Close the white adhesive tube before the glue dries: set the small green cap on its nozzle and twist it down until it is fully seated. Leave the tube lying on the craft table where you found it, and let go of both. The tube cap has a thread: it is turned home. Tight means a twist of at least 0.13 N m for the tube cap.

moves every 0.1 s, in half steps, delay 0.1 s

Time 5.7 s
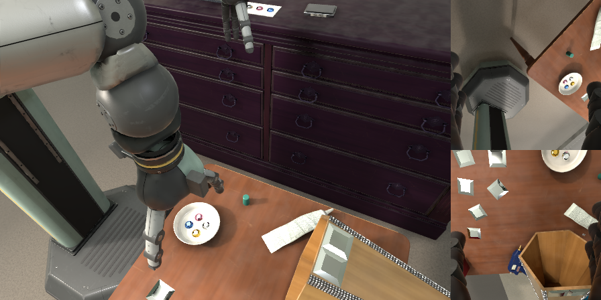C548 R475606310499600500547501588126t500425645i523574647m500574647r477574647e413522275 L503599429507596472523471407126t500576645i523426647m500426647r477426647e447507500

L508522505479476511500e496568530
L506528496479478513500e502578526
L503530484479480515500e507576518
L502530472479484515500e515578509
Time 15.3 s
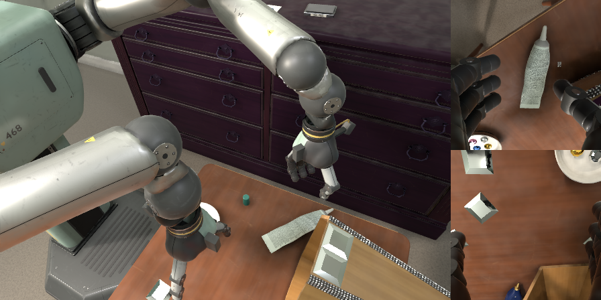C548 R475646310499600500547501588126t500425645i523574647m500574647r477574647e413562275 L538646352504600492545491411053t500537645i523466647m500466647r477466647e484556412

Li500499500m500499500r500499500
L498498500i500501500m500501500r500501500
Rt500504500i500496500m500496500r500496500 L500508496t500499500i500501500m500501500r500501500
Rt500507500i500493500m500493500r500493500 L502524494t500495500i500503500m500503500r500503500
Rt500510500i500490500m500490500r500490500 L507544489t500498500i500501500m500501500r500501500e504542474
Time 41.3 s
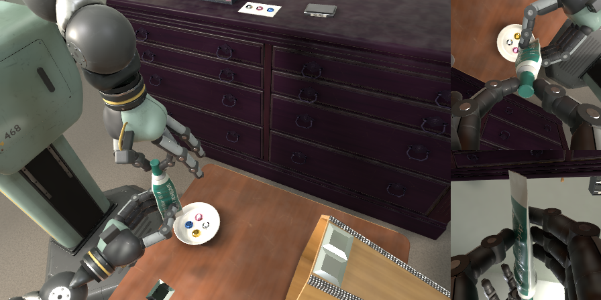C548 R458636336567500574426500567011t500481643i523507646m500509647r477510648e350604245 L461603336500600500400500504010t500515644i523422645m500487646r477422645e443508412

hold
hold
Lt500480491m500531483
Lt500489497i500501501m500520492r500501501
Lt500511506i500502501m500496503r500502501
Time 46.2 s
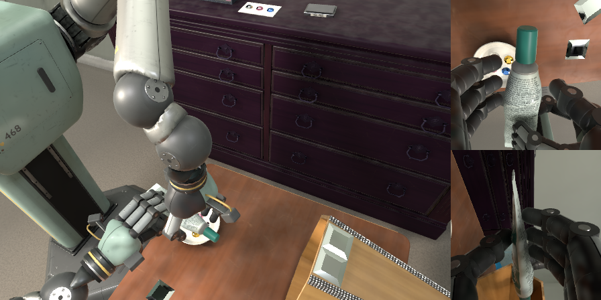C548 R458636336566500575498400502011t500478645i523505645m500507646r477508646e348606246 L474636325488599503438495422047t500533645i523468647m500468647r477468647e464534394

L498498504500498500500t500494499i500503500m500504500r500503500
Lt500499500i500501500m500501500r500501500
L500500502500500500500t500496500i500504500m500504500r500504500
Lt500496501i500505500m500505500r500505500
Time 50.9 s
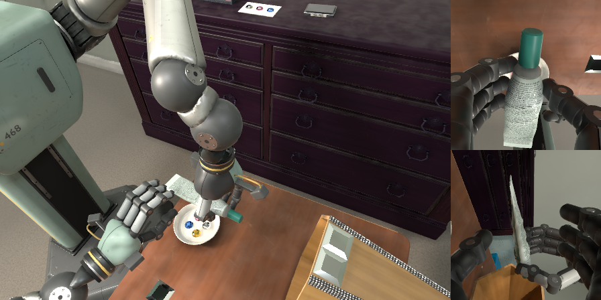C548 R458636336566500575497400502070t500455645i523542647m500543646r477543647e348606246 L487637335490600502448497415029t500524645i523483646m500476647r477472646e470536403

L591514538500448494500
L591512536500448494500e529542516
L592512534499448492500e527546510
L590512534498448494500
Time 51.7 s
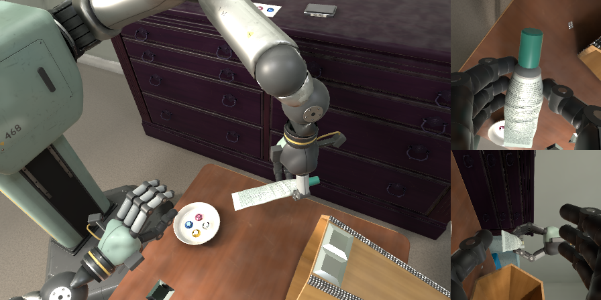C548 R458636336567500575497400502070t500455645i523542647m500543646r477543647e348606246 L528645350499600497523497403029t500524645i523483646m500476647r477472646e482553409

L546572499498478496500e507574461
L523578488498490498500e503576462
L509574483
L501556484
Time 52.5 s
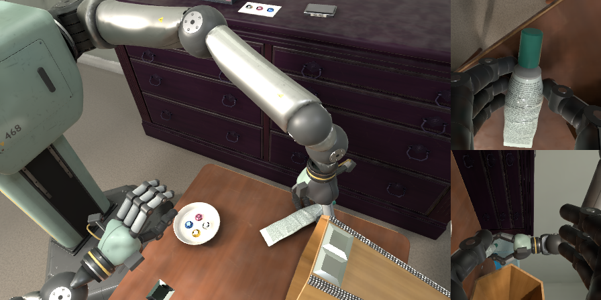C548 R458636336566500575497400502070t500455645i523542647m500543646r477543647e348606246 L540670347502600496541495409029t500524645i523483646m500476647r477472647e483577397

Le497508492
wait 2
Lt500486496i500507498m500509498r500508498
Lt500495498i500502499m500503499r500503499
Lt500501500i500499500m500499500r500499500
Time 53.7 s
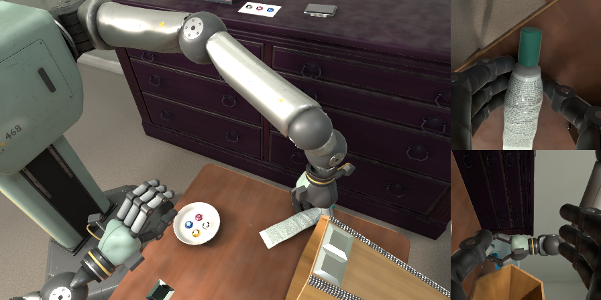C548 R458636336566500575497400502070t500455645i523542647m500543646r477543647e348606246 L540672346502600496541495409036t500527645i523479647m500473647r477469646e482578397

Lt500507500r500495500
Lr500498500
Lr500501500
Lr500502500
Lr500503500
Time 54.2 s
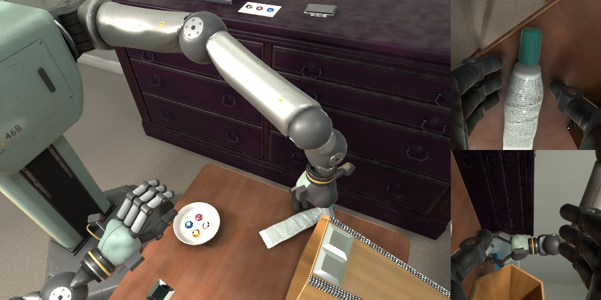C548 R458636336566500575497400502070t500455645i523542647m500543646r477543647e348606246 L540672346502600496541495409050t500535645i523467647m500467647r477465647e483578397

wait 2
L498496502
L498482506
L499464514
L497442522
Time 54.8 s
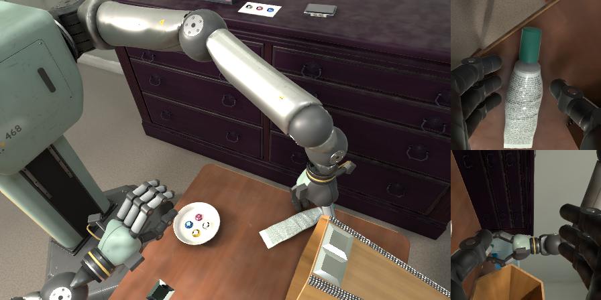C548 R458636336566500575497400502070t500455645i523542647m500543646r477543647e348606246 L540669347502600496541495409050t500535645i523467647m500467647r477467647e483577397

L496426526
L492412525
L488406525
L488414525
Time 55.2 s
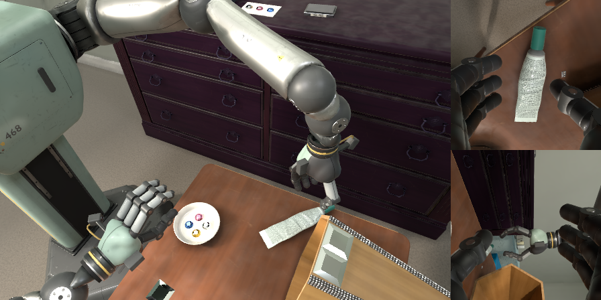C548 R458636336566500575497400502070t500455645i523542647m500543646r477543647e348606246 L539652352503600495541495409050t500535645i523467647m500467647r477467647e484566405

L489430521t500502500i500498500m500498500r500499500
L491454515t500505500i500495500m500495500r500495500
L495470508
L496486506
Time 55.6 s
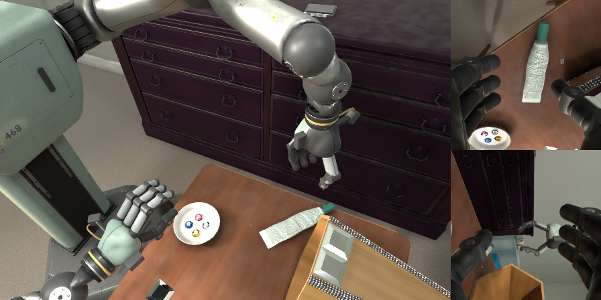C548 R458636336566500575497400502070t500455645i523542647m500543646r477543647e348606246 L538639355502600495541495409055t500537645i523465647m500464647r477464647e483556411

hold
hold
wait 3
L498498500
hold
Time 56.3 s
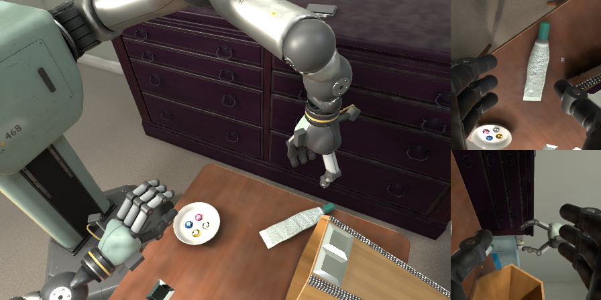C548 R458636336566500575497400502070t500455645i523542647m500543646r477543647e348606246 L538638355502600496541495409059t500539645i523463647m500462647r477462646e483555411

hold
hold
hold
hold
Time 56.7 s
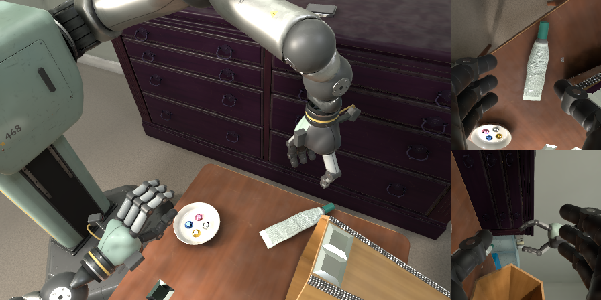C548 R458636336566500575497400502070t500455645i523542647m500543646r477543647e348606246 L538638355502600496541495409059t500539645i523463647m500462647r477462646e483555411

hold
hold
hold
hold
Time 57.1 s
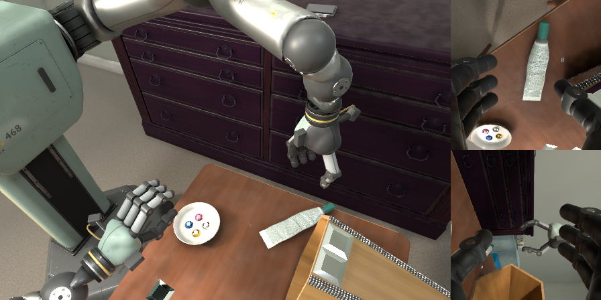C548 R458636336566500575497400502070t500455645i523542647m500543646r477543647e348606246 L538638355502600496541495409059t500539645i523463647m500462647r477462646e483555411

done
